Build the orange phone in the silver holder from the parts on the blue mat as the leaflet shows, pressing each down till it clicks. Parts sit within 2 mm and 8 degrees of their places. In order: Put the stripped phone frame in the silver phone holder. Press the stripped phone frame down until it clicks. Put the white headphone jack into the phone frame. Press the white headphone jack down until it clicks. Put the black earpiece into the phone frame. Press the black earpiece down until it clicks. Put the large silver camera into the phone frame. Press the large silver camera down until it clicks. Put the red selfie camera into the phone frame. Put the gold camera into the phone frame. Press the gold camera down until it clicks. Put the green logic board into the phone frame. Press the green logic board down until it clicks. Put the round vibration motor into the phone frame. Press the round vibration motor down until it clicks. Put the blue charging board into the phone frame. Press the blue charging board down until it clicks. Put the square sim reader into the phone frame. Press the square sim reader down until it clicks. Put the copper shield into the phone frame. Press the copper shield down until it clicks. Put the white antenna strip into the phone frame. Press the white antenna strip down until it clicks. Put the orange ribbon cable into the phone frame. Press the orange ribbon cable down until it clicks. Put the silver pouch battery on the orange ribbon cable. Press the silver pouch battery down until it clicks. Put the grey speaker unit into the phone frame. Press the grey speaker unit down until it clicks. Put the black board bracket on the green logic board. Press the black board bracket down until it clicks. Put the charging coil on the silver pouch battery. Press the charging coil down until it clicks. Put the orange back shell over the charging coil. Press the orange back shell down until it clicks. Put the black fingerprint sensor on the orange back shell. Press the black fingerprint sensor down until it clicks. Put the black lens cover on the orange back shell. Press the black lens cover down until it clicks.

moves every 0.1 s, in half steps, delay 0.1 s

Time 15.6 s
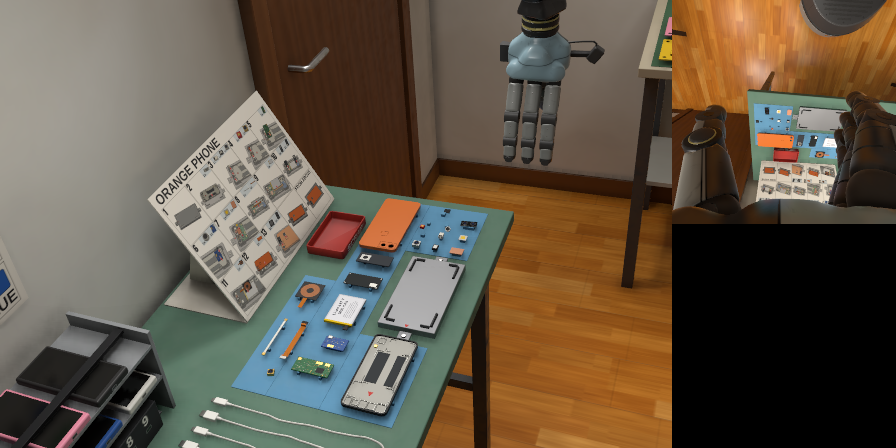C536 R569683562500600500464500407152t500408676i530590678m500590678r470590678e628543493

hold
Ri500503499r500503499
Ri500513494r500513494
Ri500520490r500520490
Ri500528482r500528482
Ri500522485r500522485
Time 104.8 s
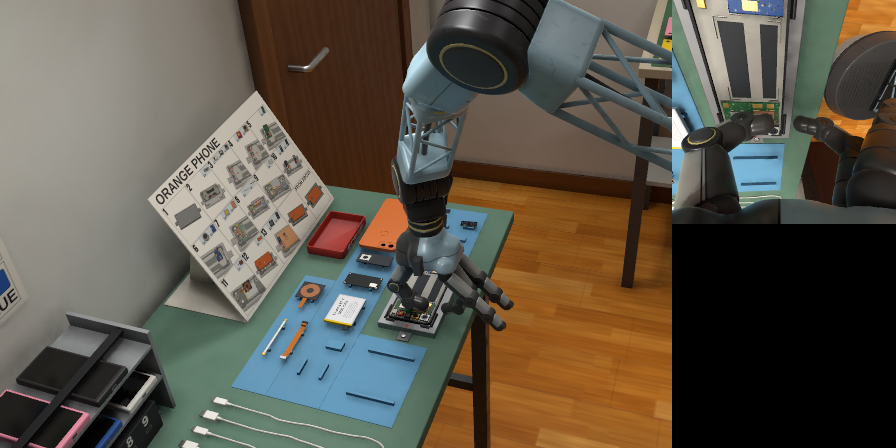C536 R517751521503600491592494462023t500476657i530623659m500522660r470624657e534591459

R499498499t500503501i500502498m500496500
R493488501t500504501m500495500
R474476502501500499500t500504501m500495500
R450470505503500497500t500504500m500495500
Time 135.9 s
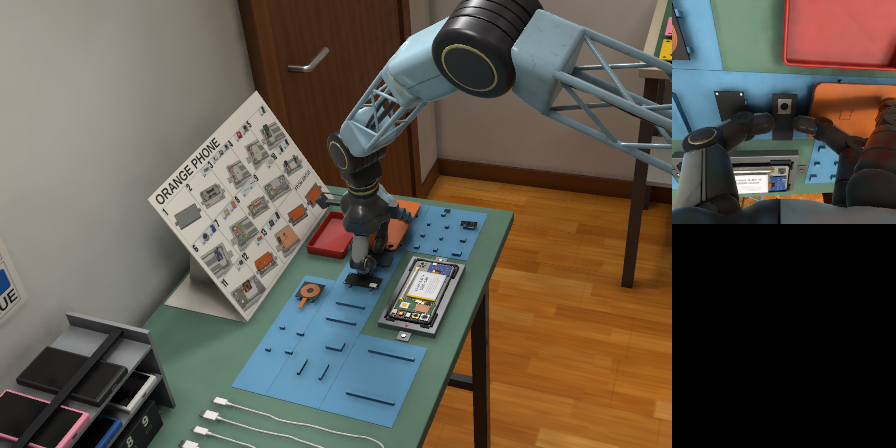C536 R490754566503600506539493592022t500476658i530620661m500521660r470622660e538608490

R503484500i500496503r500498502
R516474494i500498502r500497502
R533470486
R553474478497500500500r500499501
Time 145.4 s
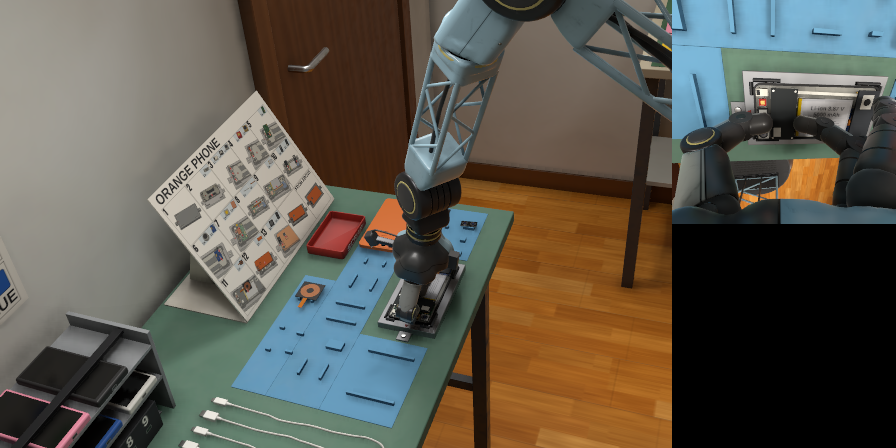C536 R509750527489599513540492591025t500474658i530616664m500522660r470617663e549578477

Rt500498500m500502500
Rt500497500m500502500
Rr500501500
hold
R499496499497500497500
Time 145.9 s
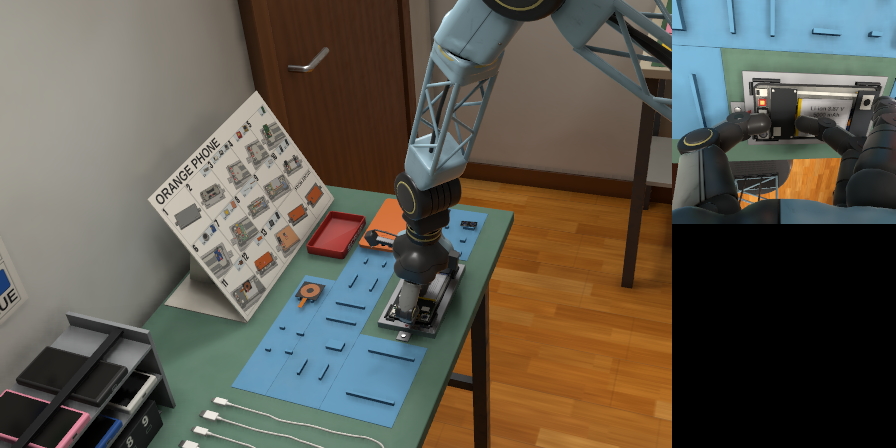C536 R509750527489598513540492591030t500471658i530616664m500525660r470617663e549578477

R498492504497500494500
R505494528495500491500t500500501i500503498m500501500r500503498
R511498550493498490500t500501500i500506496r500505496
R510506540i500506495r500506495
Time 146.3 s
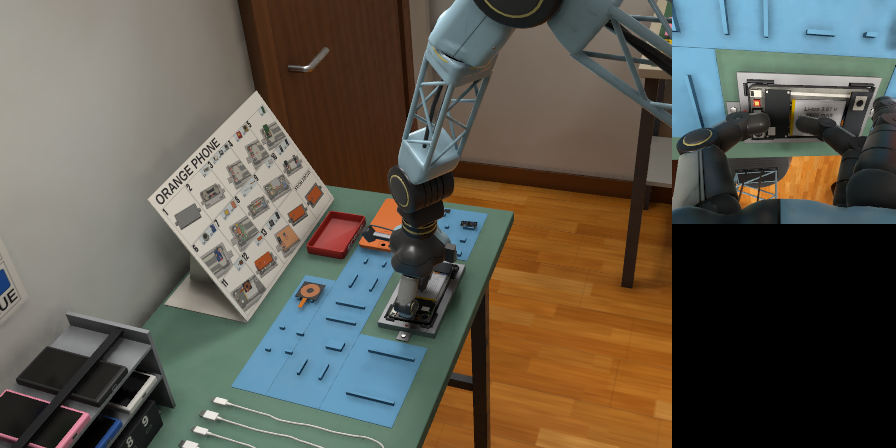C536 R510749530494599510540493592031t500471658i530618663m500525660r470619662e547579476

R502510514500500497500i500505496
R499508499t500501500i500503497r500503497
hold
hold
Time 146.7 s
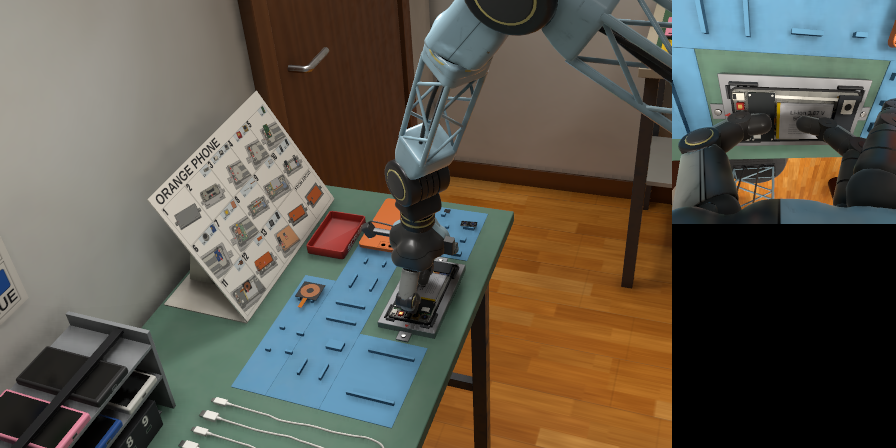C536 R510750534496599509539493592030t500473657i530624658m500526660r470623658e546582478

R496492501500504500500t500498501m500502500
R489482502500512500500t500493502i500503497m500506500
R471474507499528499500t500492501i500503497m500507500r500501500
R451474512496544496500t500494500i500503497
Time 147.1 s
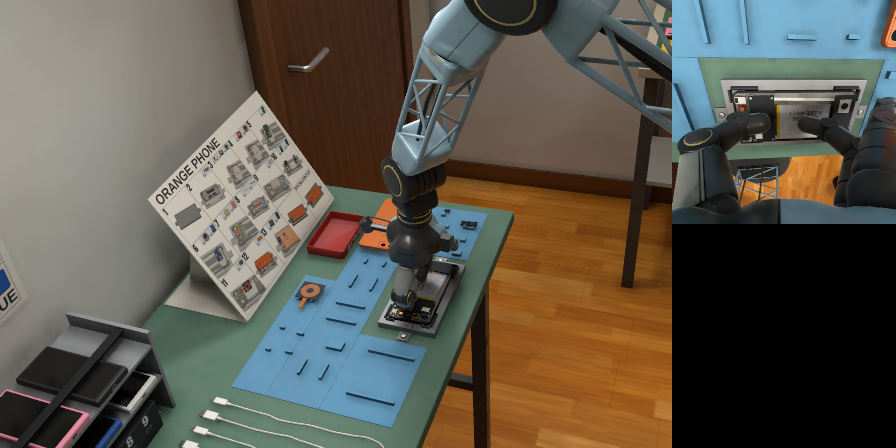C536 R509749534496600509543493590033t500471658i530620661m500528660r470624657e546582476

R430482516493560495500i500503497
R419492518493568495500i500506495
R414498522493572498500
R413500523493572498500
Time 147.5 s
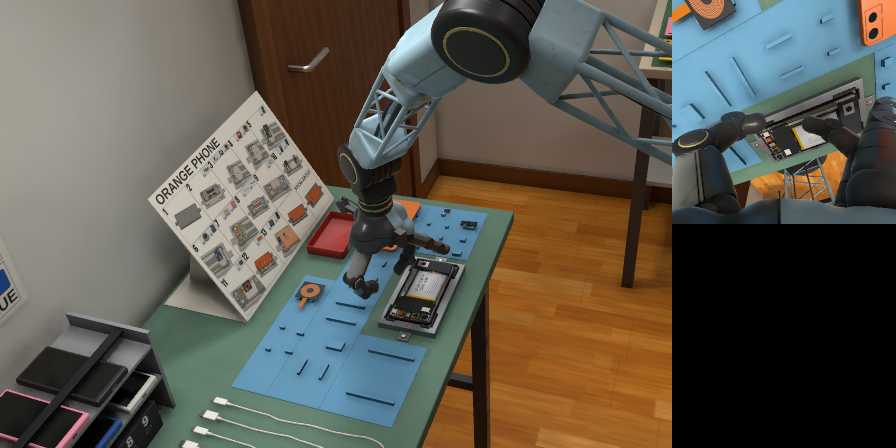C536 R493744538503600504580496559044t500465658i530620661m500533660r470625657e536591466

R416500524492572500500
R414500522491572502500
R413502523493572504500
R414506525494570505500
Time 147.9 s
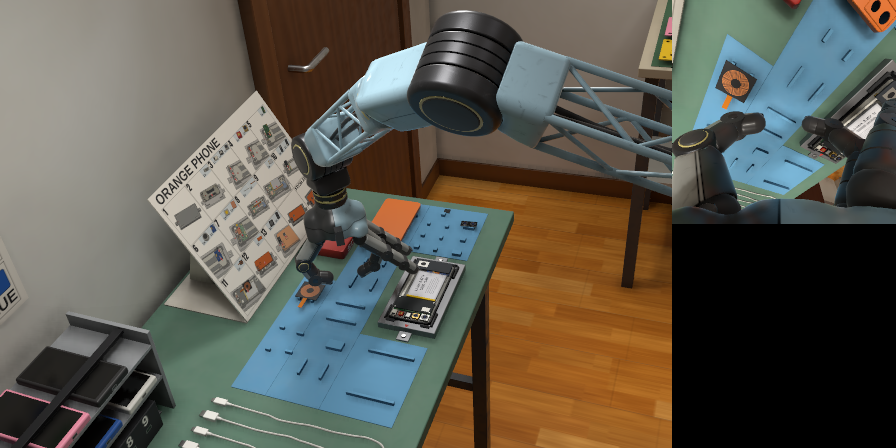C536 R474744543503600496600497508045t500465658i530624657m500533660r470625657e527608466

R428514520494562505500
R447518516495550507500
R464524511497532506500
R480524508498518504500
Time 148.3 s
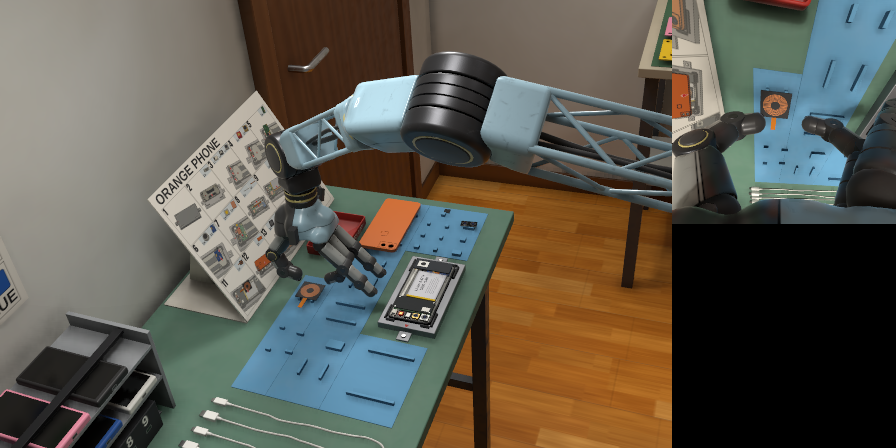C536 R460747546498600492594499466045t500465658i530624657m500533660r470625657e524622471

R493516504
R499504501
hold
hold
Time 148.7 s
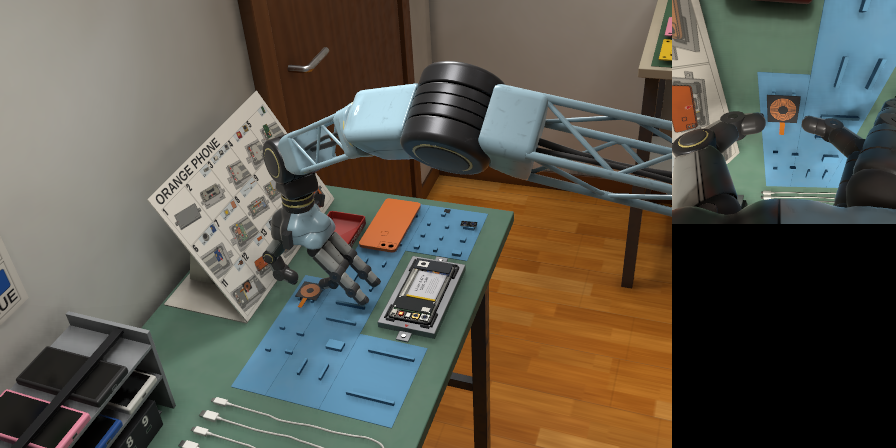C536 R458750547497600492592500461045t500465658i530624657m500533660r470625657e524626473

R501510501
R501518501
R500520500
R500512500
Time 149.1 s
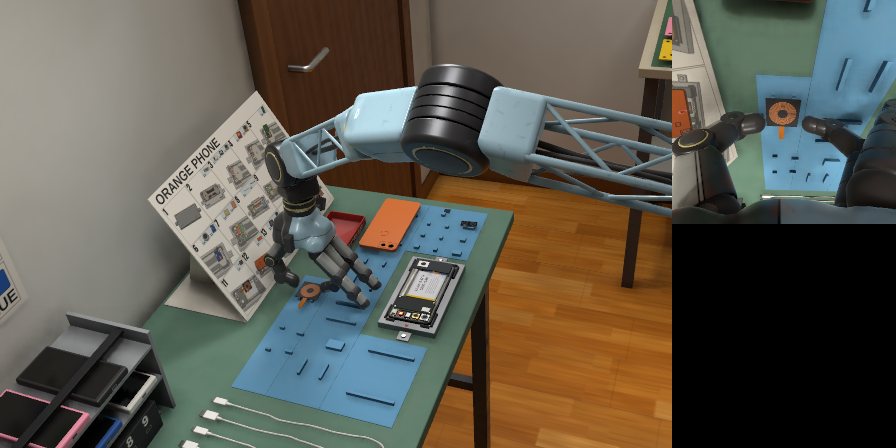C536 R458752547496600492592500461045t500465658i530624657m500533660r470625657e524627474

R500506500
R500504500
hold
R501502501
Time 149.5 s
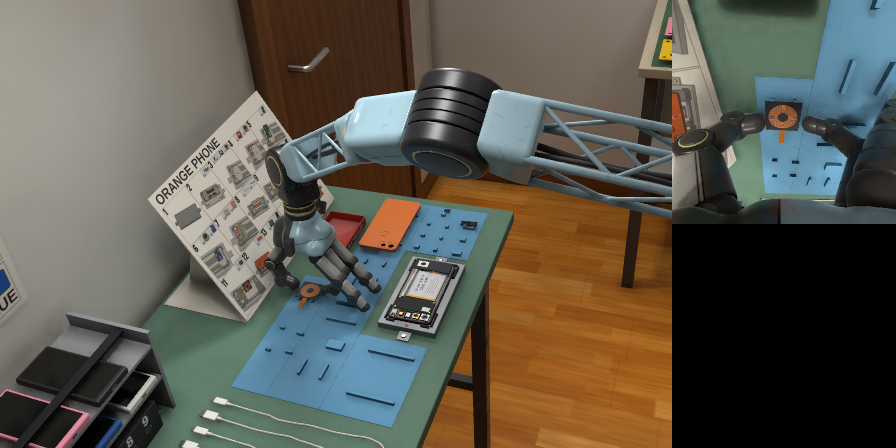C536 R458754547496600492592500461045t500465658i530624657m500533660r470625657e524629474

hold
hold
hold
R499498499
R499498499
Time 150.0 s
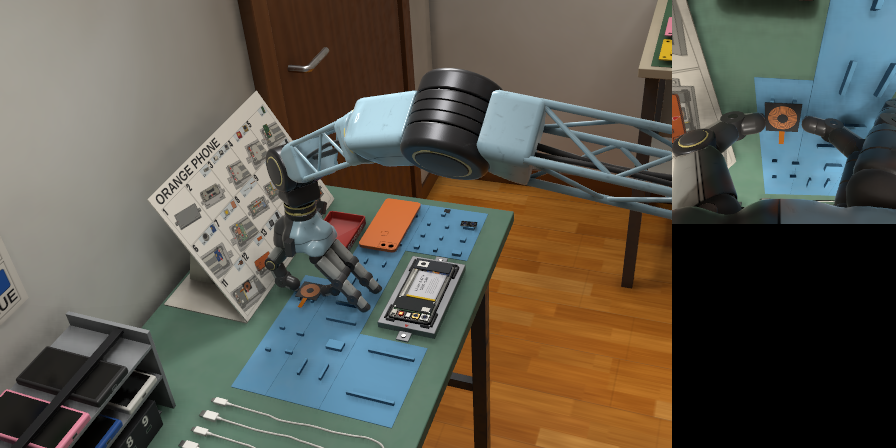C536 R458755547496600492592500461045t500465658i530624657m500533660r470625657e524629474

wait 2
Rt500501500m500496500
Rt500503500m500495500
Rm500495500
Rt500505500m500495500
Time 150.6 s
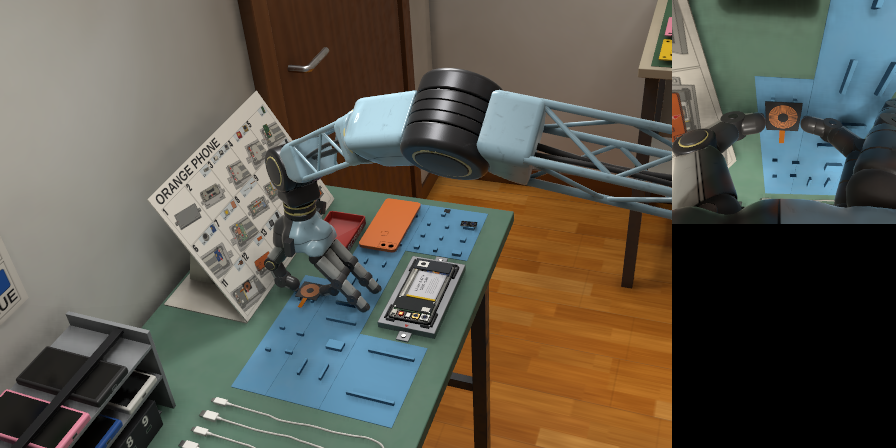C536 R458754547496600492592500461042t500465658i530624657m500530660r470625657e524629474

Rt500506500m500495500
Rt500501500m500499499
Ri500499501m500498498r500498502
Ri500498502r500497503
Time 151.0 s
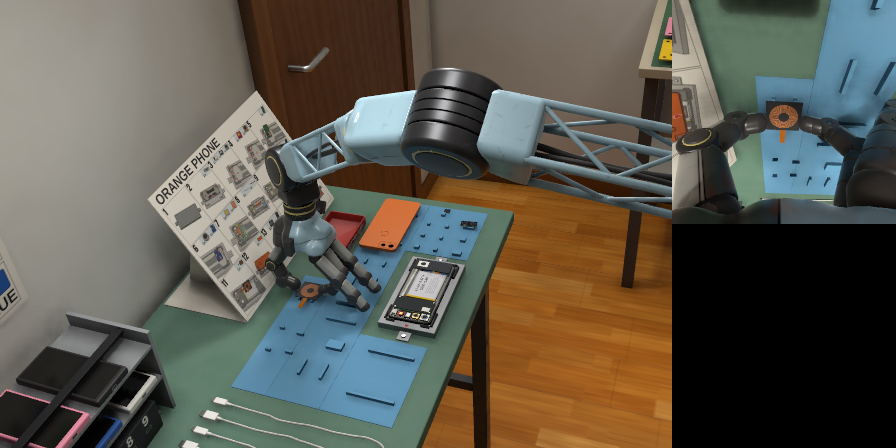C536 R458754547496600492592500461037t500468659i530624657m500528661r470625657e524629474

Ri500497502
Rt500501499m500498500
hold
Ri500497502r500499501
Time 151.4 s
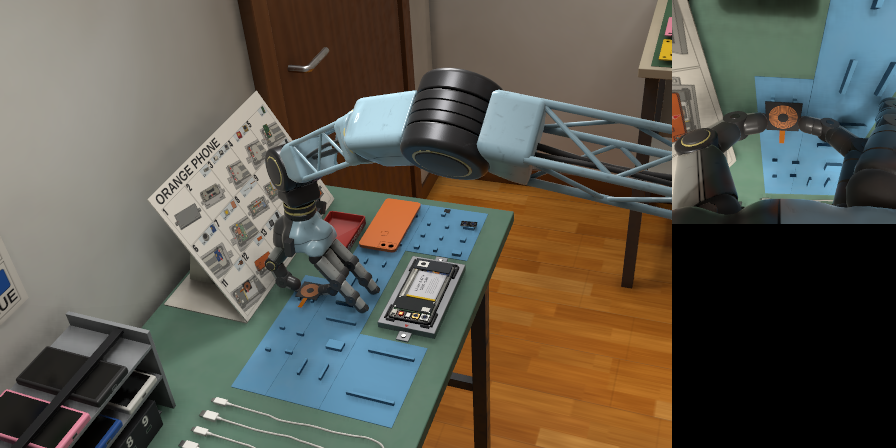C536 R458754547496600492592500461037t500467658i530621660m500528660r470622660e524629474

hold
R500494500
R503484500
R518470499
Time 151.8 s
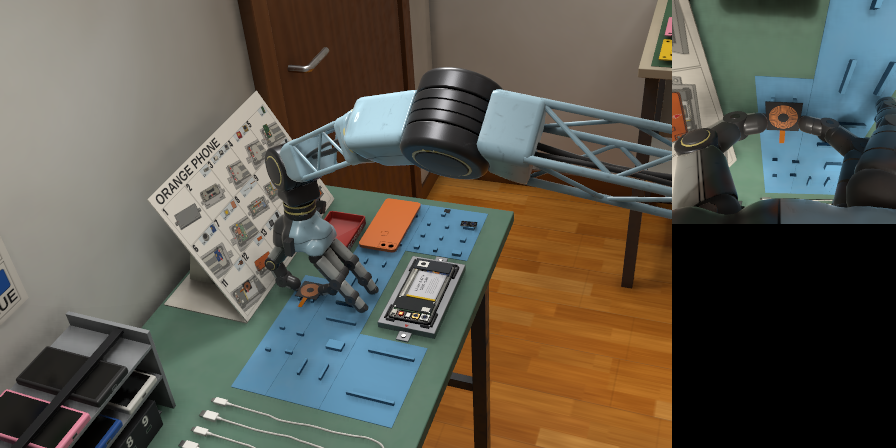C536 R458754547496600492592500461037t500467658i530618662m500528661r470621660e524629474

R543458496
R573458490
R604468486e518414472
R625484482e522416474
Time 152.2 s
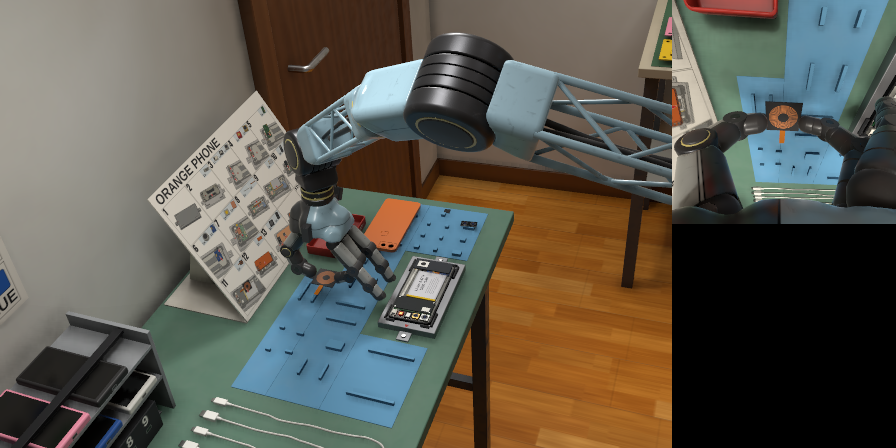C536 R467746546496600492592501461037t500467658i530618662m500528661r470621660e526616471

R637494480
R637502483
R632504484
R611510482
